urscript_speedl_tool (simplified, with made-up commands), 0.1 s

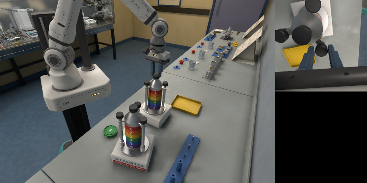R 93 372 713, 0 100 0, -78 0 63, 30. Base. Camera 613, 0 56 83, 100 0 0

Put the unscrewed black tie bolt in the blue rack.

speedl(in_tool([0.000, 0.000, 0.000, -0.01, 0.00, -0.30]), a=5)
rq_move(205)
set_base([0.000, 0.000, 0.00])
